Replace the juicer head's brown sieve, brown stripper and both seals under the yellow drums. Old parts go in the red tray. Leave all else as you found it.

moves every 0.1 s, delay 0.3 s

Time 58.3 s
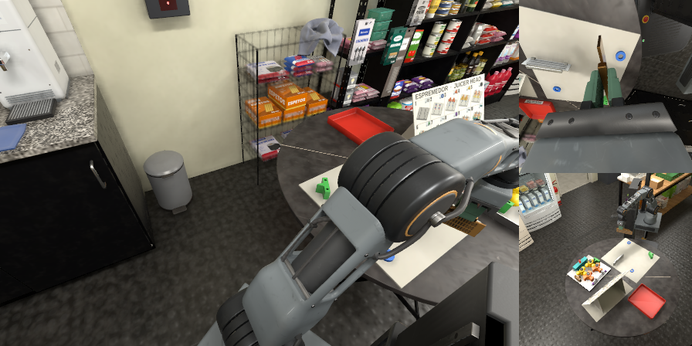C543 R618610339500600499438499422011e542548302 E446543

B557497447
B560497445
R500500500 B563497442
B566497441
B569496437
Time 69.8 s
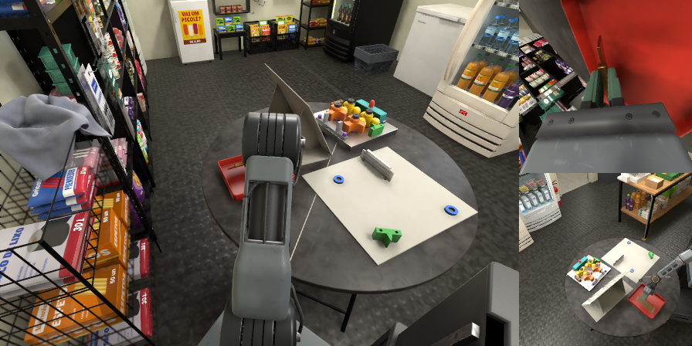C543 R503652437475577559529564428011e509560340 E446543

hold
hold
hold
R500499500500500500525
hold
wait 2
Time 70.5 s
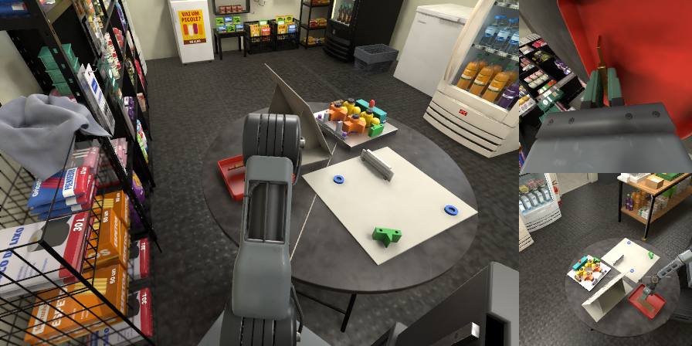C543 R503653438475577558529563428011e509561341 E446543

hold
hold
hold
hold
hold
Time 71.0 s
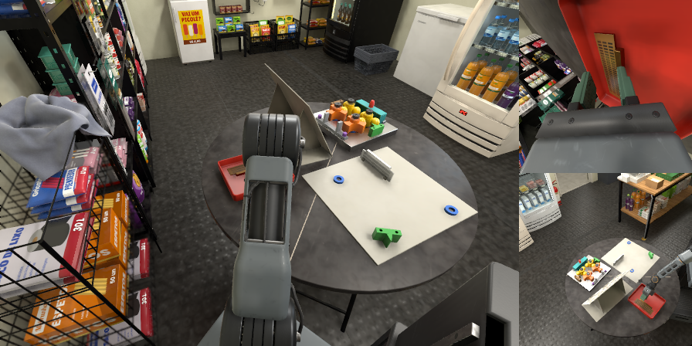C543 R503652438475577558529563428036e509561341 E446543

R502494494499501499500
R504485489497502498500
R505474485494502497500
R505470482491501496503
R503468480488500495500
R501469481485499494506
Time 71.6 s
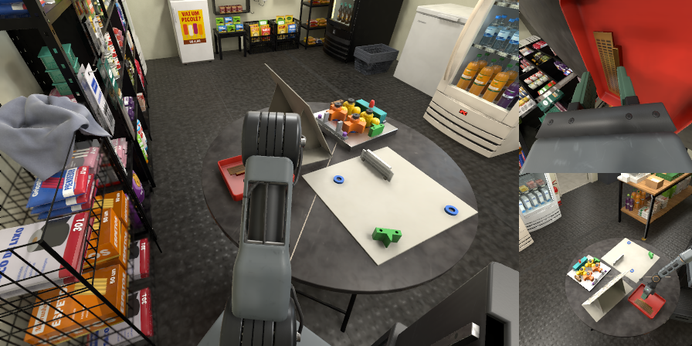C543 R503649435477579557528562427036e509559338 E446543

R499471483484499493500
R497472485484499493505
R496472484484499493500
R496474482485498494500
R496478480489493495500
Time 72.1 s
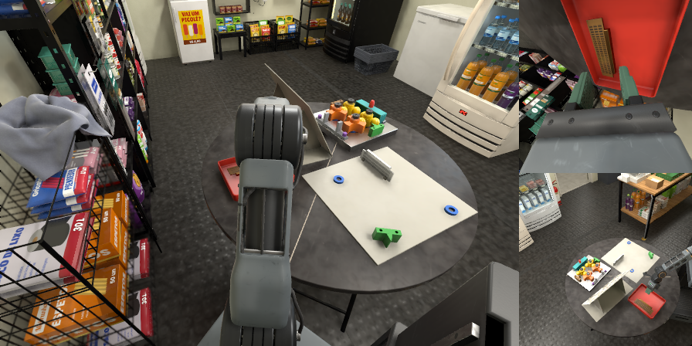C543 R504634426485591539533542415042e507551329 E446543

R496481479493487496500
R497484478495485496500
R498485477496485496503
R497486477496484497500
R497486478495484497504
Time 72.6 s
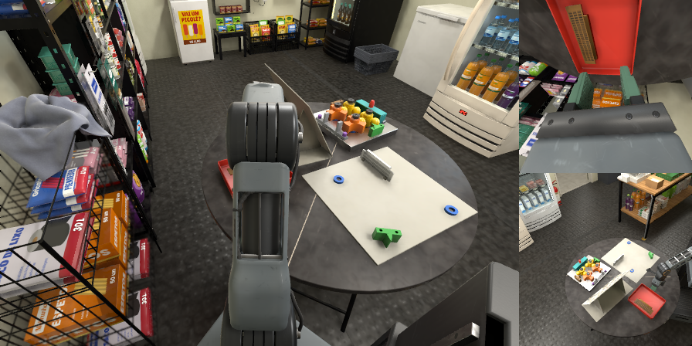C543 R502621416492598518545519413045e504548325 E446543

R497487478495484496500
R497487478496484496500
R497486477496485497500
R497485478496486497500
R498488483496488497500
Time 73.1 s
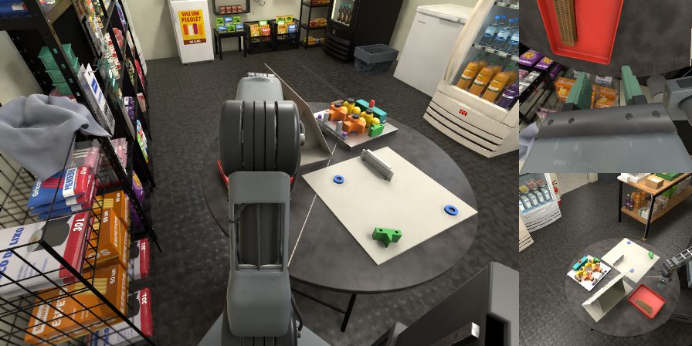C543 R501614404495600508569509428049e503543317 E446543

R498491488497491498504
R499496494
hold
R500500500
R500500500500500500497
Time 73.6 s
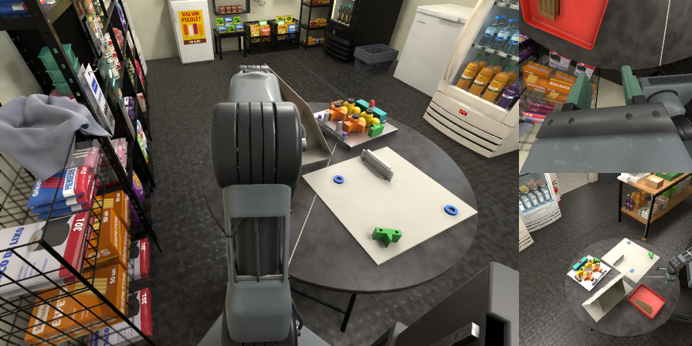C543 R500607394499600501584501446049e502540310 E446543

hold
hold
R500500501500500500507
B498500503
B493500507
B488500512
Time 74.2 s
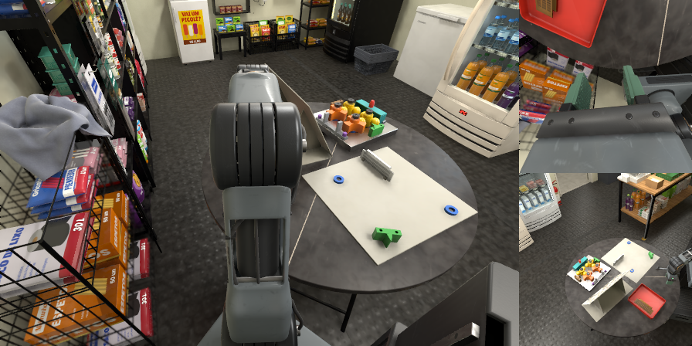C543 R499607393500600501585501447053e502540309 E446543

B483500517
B478500522
B473499527
B468499532
B463499535
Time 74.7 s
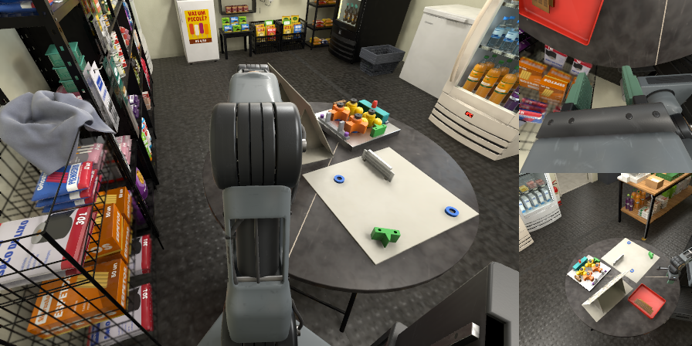C543 R500607393500600501585501447050e502540309 E446543

R500500499 B459499538
B455498544
B451498549
B447497551
B443497554
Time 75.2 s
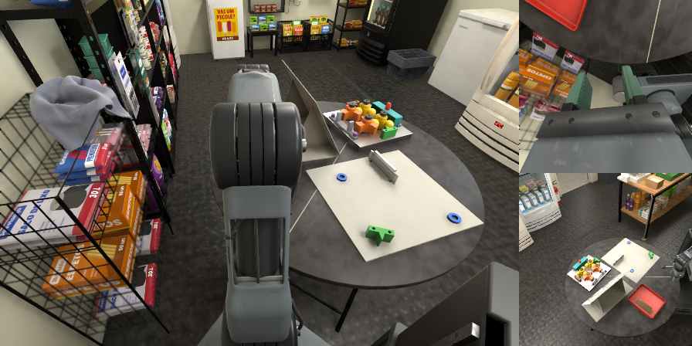C543 R499607393500600501585501447050e502540309 E446543

B440497558
R500500500 B437496560
B434496564
B431496566
B429496567
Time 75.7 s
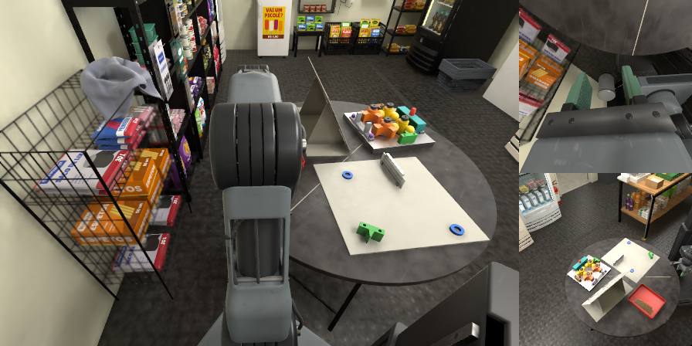C543 R499607393500600501585501447050e502540309 E446543

B428495570
B426495572
B425495572
B424494573
B423494574
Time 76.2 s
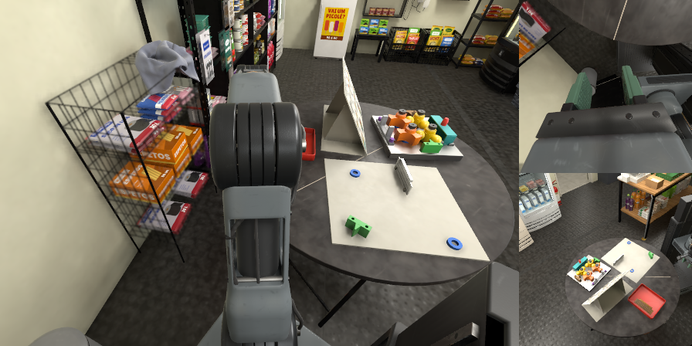C543 R499607393500600501585501447050e502540310 E446543

B422494573
B423494572
B424494573
R499500500 B424494572
B425495570
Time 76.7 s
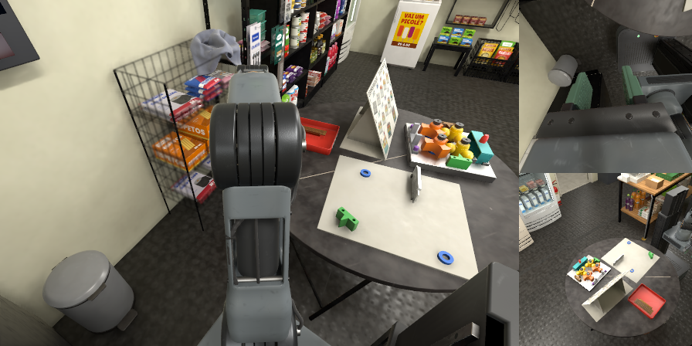C543 R499607393500600501585501447050e502540310 E446543

B427495569
R500500501 B429495568
B431495567
B433495564
B436496560
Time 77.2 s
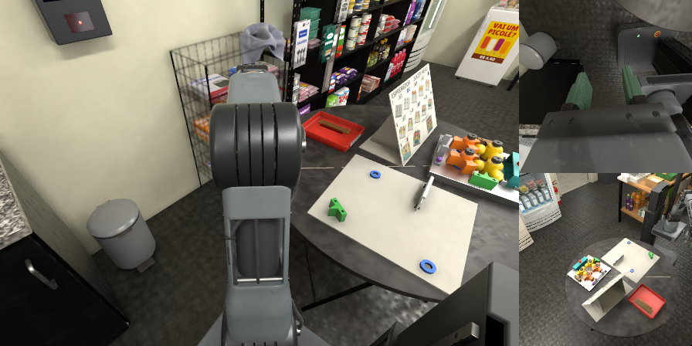C543 R499607393500600501585501447050e502540309 E446543

B439496557
B442496554
B445497551
B449497545
B453498541
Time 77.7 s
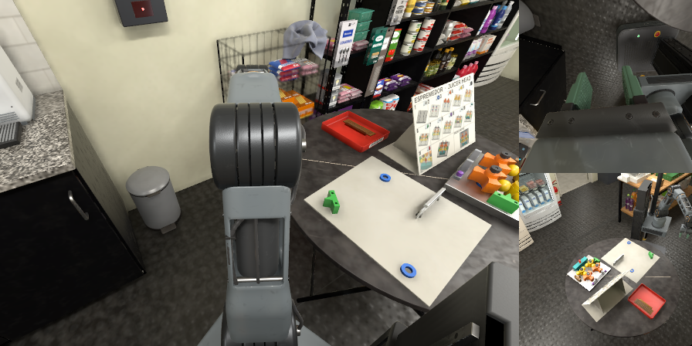C543 R499607393500600501585501447050e502540310 E446543

R500500500 B458498538
B462498533
R500500501 B466498530
B471499523
B476499518
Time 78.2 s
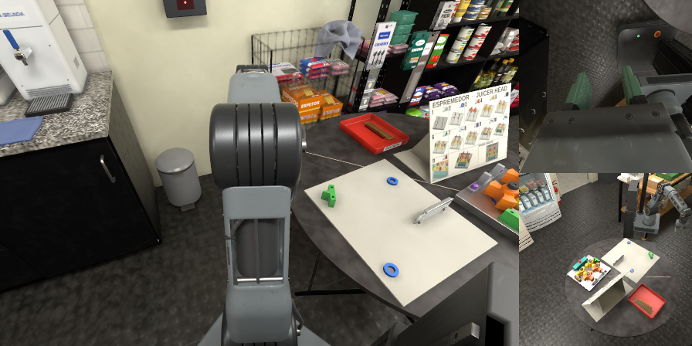C543 R499607393500600501585501447050e502540310 E446543

R501501501 B481499514
R501500500 B486499511
R500500500 B491500506
hold
hold
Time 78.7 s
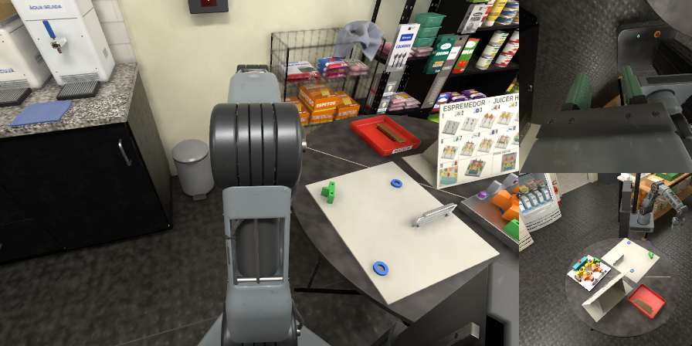C543 R499607393500600501585501447050e502540310 E446543

hold
hold
hold
hold
hold
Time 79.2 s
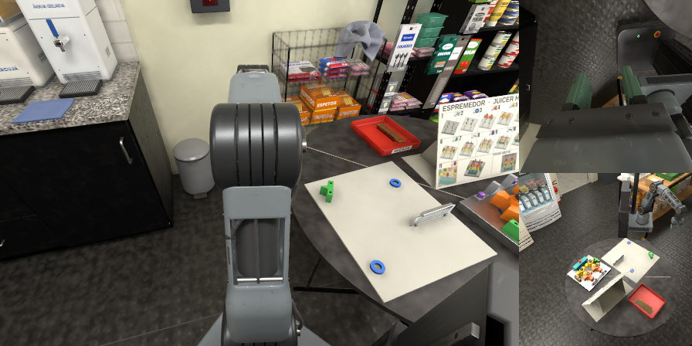C543 R500607393500600501585501447050e502540309 E446543

hold
hold
hold
B498500501
B494500503
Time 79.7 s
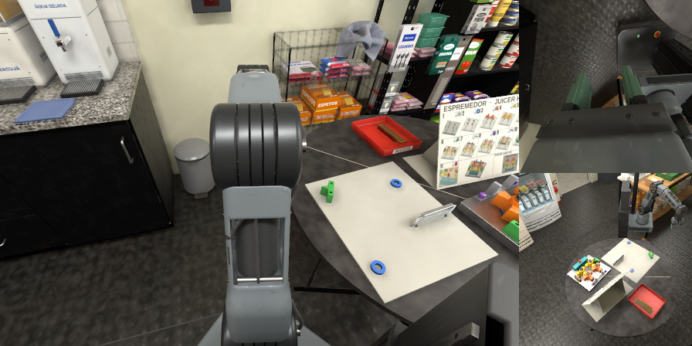C543 R500607393500600501585501447050e502540309 E446543

B489500505
B483500507
B478500510
B473500512
B468500514
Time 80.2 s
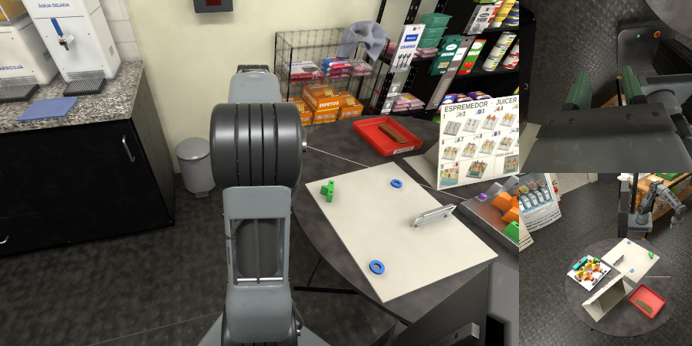C543 R500607393500600501585501447050e502540309 E446543

B463500517
B458500521
B454499524
B450499527
B446499529
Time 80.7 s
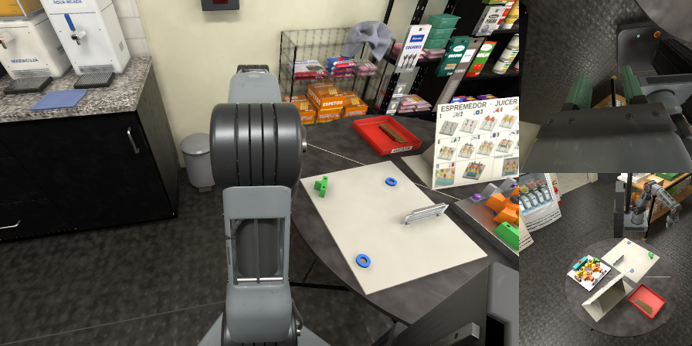C543 R500607393500600501585501447050e502540309 E446543

R500500500 B442499530
B439498534
B436498536
B433498536
R500500500 B430498536
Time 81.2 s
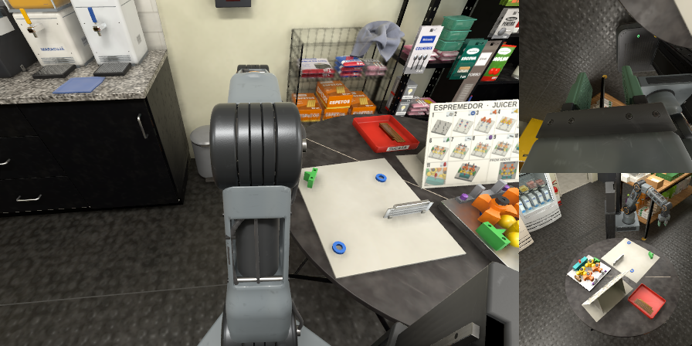C543 R500607393500600501585501447050e502540309 E446543

B428497539
B427497541
B425497540
B424497539
B423497541
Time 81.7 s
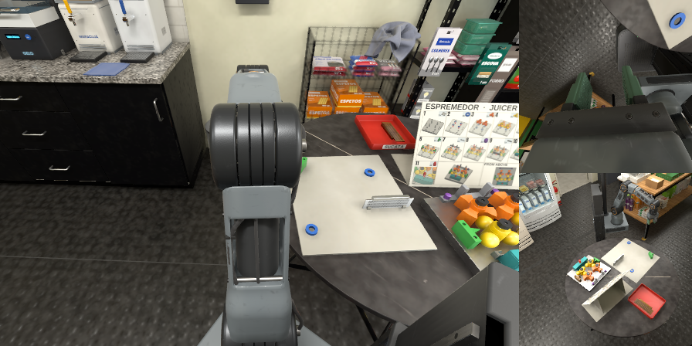C543 R499607393500600501585501447050e502540310 E446543

B423497541
B423497541
B424497540
B425497540
B426497540
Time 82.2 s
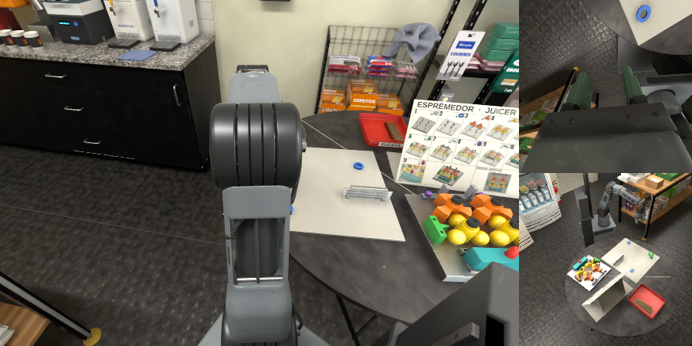C543 R499607393500600501585501447050e502540309 E446543

B427497539
B429497537
R500500500 B432497536
B434498534
B437498532
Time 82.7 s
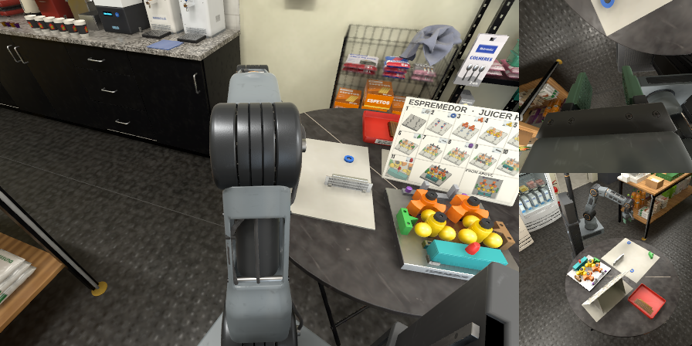C543 R499607393500600501585501447050e502540310 E446543

B440498531
B444498531
B448498527
B452499524
B456499521
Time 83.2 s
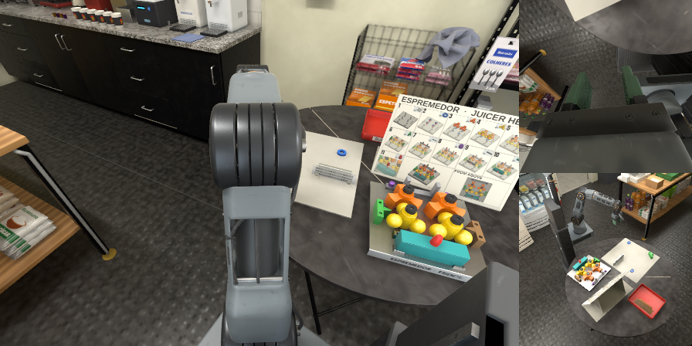C543 R499607393500600501585501447050e502540310 E446543

B460499519
R500500500 B465499518
B470499514
B475499511
R500500501 B480500508
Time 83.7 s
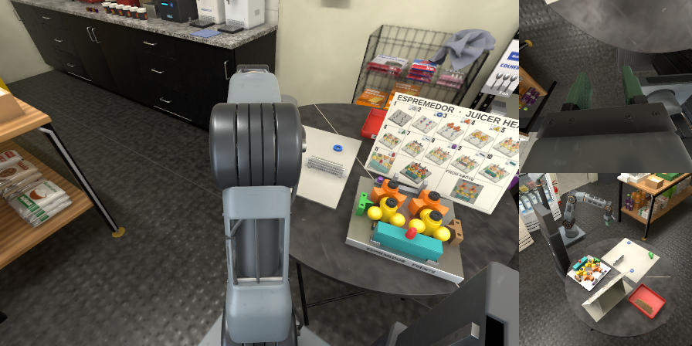C543 R499607393500600501585501447050e502540309 E446543

B486500506
B491500505
hold
hold
R500500500
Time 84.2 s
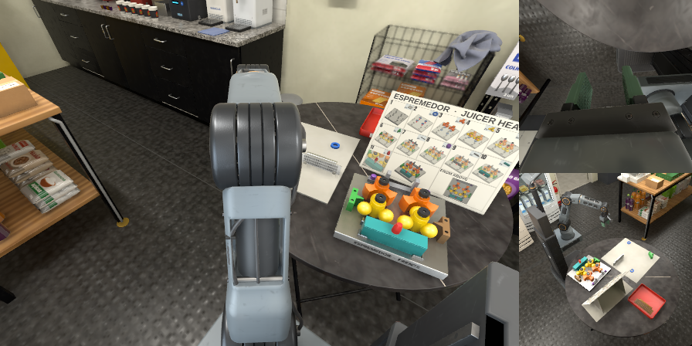C543 R499607393500600501585501447050e502540310 E446543

hold
hold
hold
hold
hold
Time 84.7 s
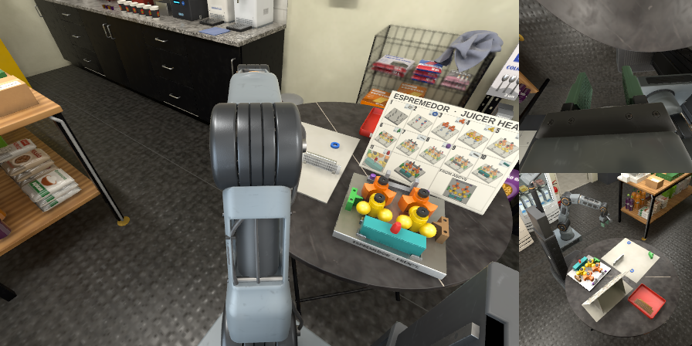C543 R500607393500600501585501447050e502540309 E446543

B500500499
B500500494
B500500487
B500500478
B500500471
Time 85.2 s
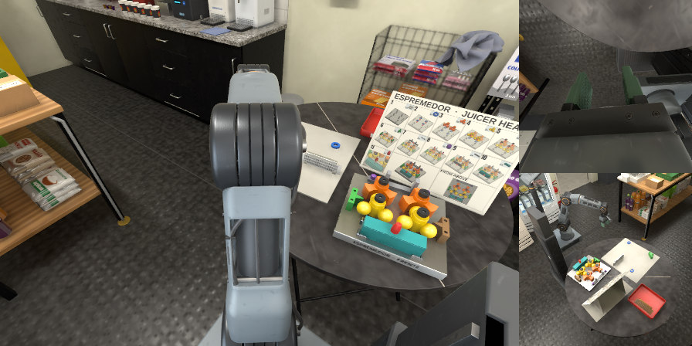C543 R500607393500600501585501447050e502540309 E446543

R501500500 B500500464
B500500459
B500500452
B500500446
B500500441
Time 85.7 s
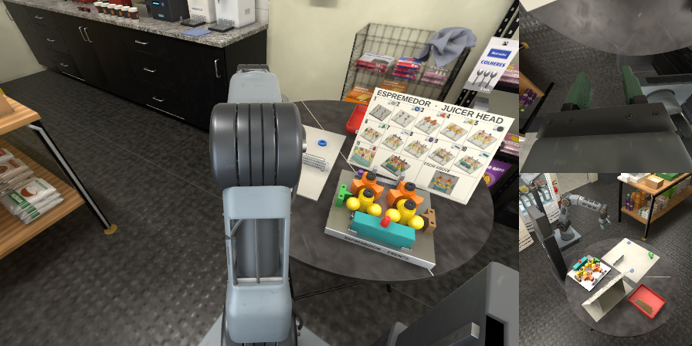C543 R500607393500600501585501447050e502540309 E446543

B500500436
R501500500 B500500431
B499500426
B499500423
B500500420
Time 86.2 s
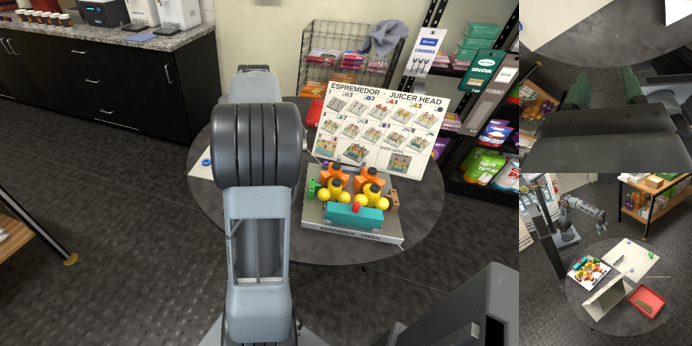C543 R500607393500600501585501447050e502540309 E446543

B500500417
B500500415
B500500413
B500500412
B499500412
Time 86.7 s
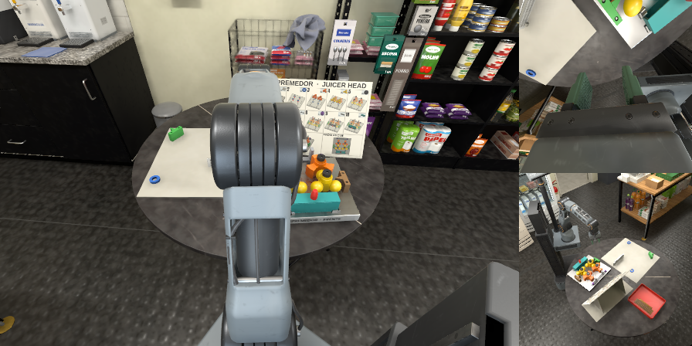C543 R500607393500600501585501447050e503540309 E446543

B499500413
B500500414
B500500415
B500500418
B500500421
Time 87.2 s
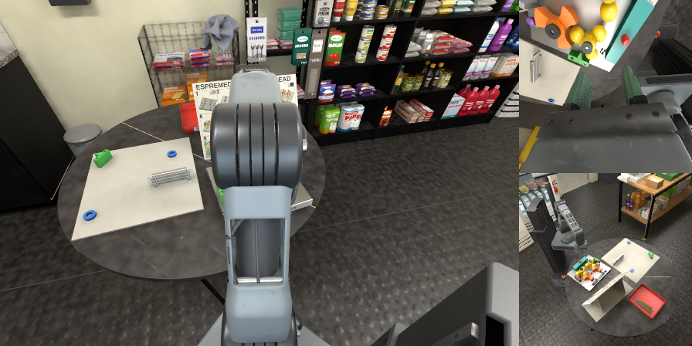C543 R500607393500600501585501447050e502540309 E446543

B500500425
B499500429
B499500434
B500500439
B500500444
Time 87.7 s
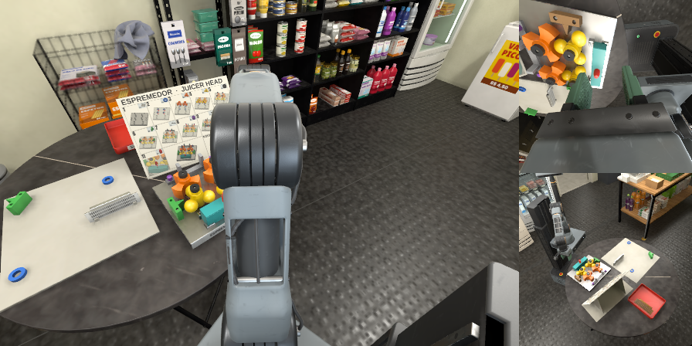C543 R500607393500600501585501447050e503540309 E446543

R499500500 B500500450
B500500457
B500500463
B500500470
B500500477
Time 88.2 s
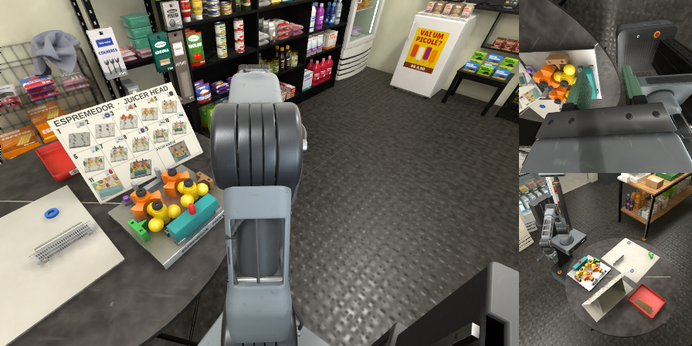C543 R500607393499600501585501447050e502540309 E446543

R499500500 B500500485
B500500492
hold
hold
hold
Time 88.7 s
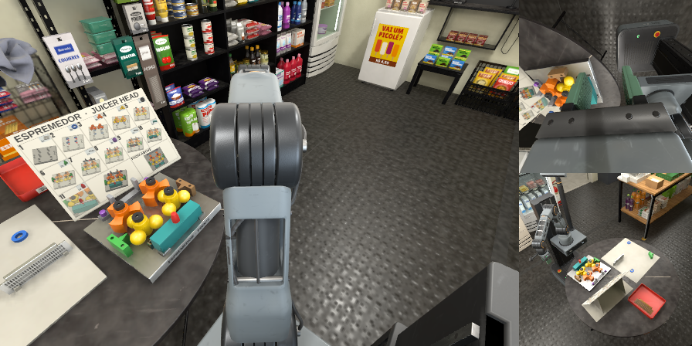C543 R500607393500600501585501447050e502540309 E446543

E509501
E532505
E565511
E595516
E609518
E603517
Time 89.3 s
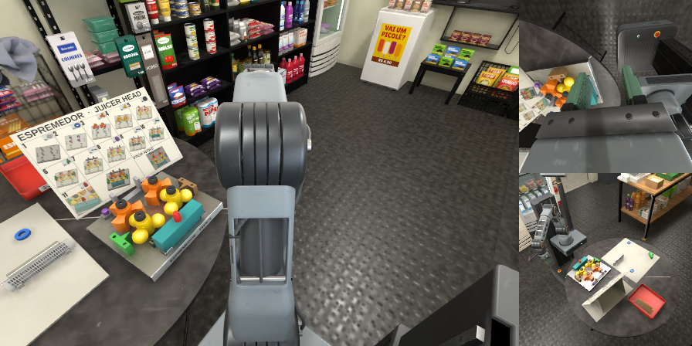C543 R506607393500600501583501444050e505540309 E448543

E576513
hold
hold
hold
hold
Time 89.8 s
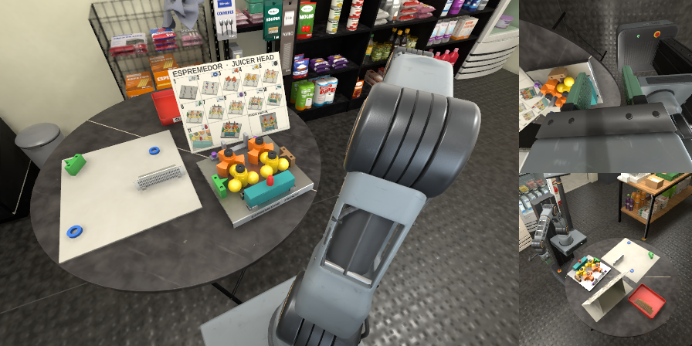C548 R582606373500600501546501411050e542538300 E476548

hold
hold
hold
R493501503
R484503508
R472504514
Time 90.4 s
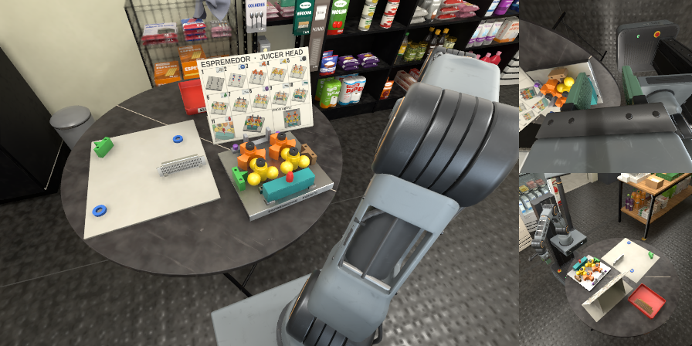C549 R591605368500600501540501408050e546538297 E480549

R465504517500500500503
R461504519
R460504520
R459504519
R460504518499500500494
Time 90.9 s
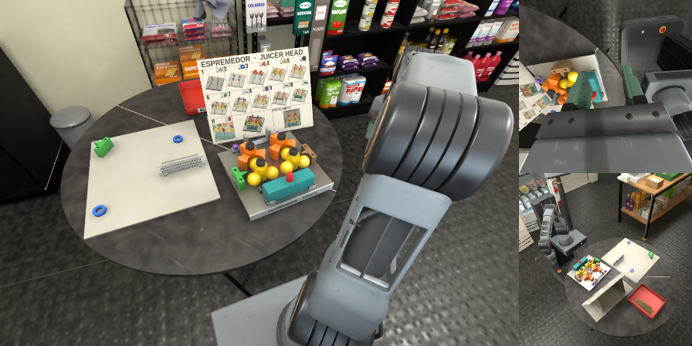C549 R579607374501600501540501409050e544538299 E480549

R460504519
R461505520500501500493
R460505520
R460506519500500501500
R461507518
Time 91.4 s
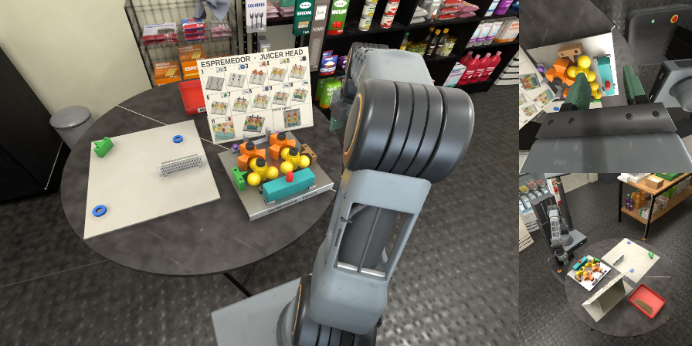C549 R558609385501600500540499408053e539539303 E480549

R464509517
R468517515
R474524512
R483524508
R491519505
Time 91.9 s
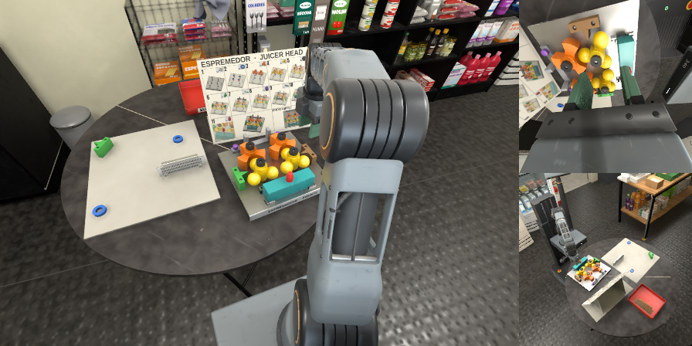C549 R538613395501600500540499408046e534542311 E480549

R497510502500500500500
R499503500
hold
R500500500
hold
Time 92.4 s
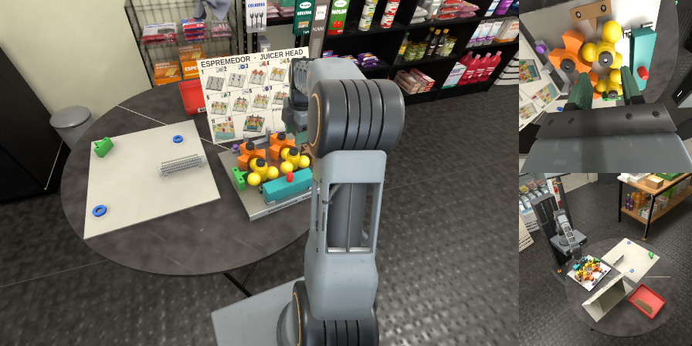C549 R531623398501600499540499408046e532545317 E480549

hold
R501500500
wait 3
R500504500500503500503
R500508499500507500497
R499514499500510500500
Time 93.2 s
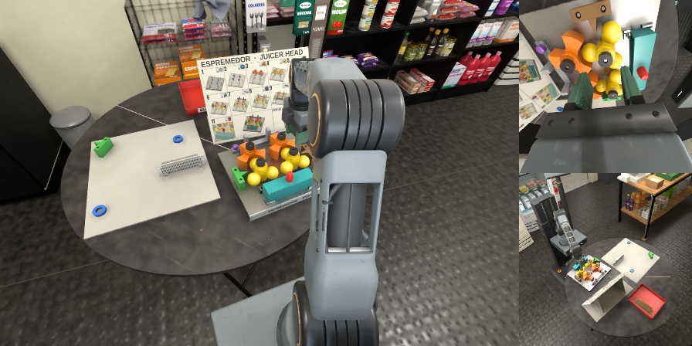C549 R532623398501600500540499408046e532545317 E480549

R499518499500512500495
R500520499500514500505
R501519500500514500500
R500514500500511500500
R500511500500508500500
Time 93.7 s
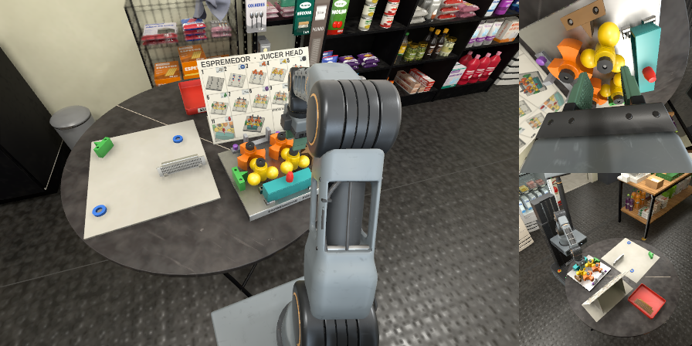C549 R531629397501600499525499403046e532546318 E480549

hold
R500502500
hold
hold
hold
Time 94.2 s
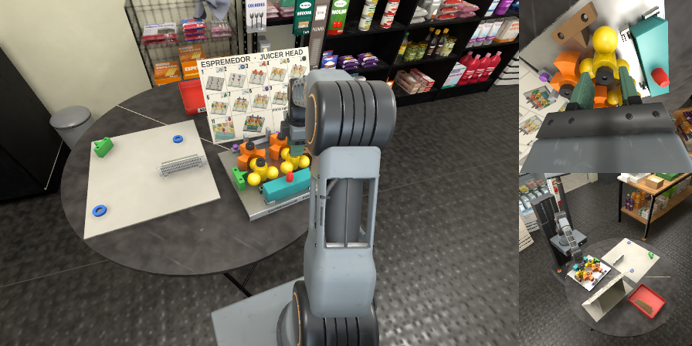C549 R531635397500600499510499400041e532548320 E480549

hold
R500500500
R500501500
R500504500
R500505500
R499505500
R499504500
R499504500
R500504500500501500500
R500504500
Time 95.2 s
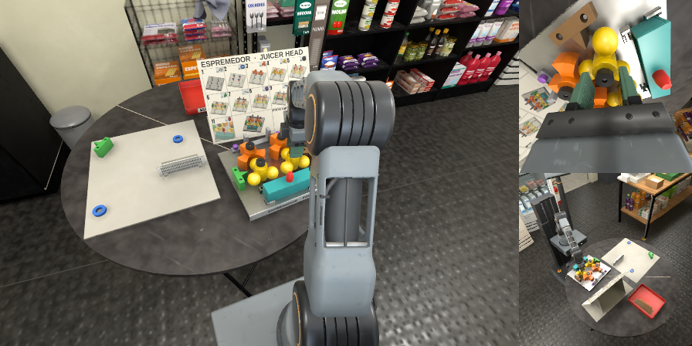C549 R531637397500600499510499401041e532548321 E480549

R500503500
hold
hold
hold
R500500501500499500493
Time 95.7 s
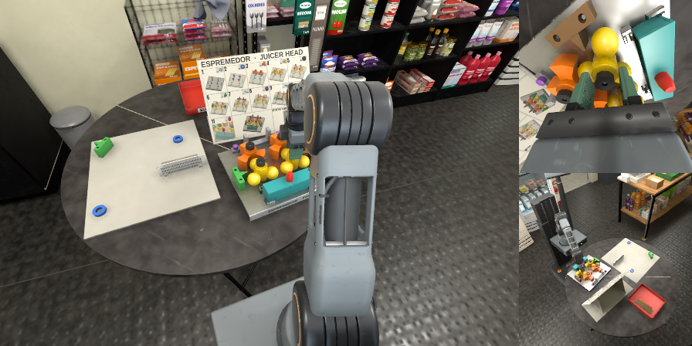C549 R531639397500600499509499400041e532549322 E480549

R500500502
hold
hold
hold
hold
hold
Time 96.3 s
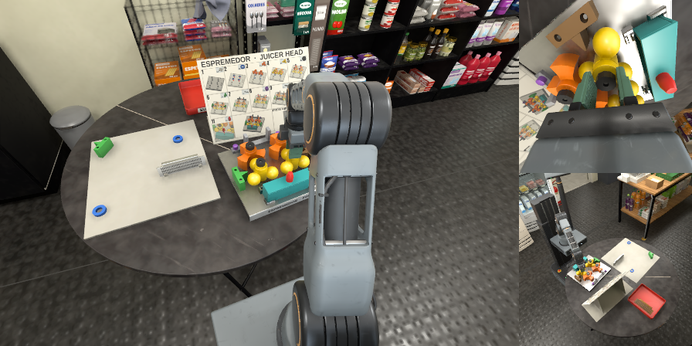C549 R531639398500600499510499401034e532549322 E480549

R500499500500500500466
hold
hold
hold
hold
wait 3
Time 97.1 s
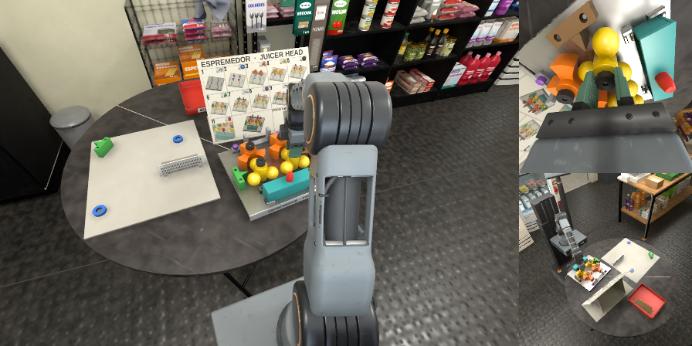C549 R531639398500600499510499400027e532549322 E480549

R500499501
R500498501
R500497501
R500496501
hold
hold
R500497501
R500499500
R500499500501497500500
R500499500501495500500
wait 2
R500499501500496500500
R500499501500492500500
R500499501501488500500
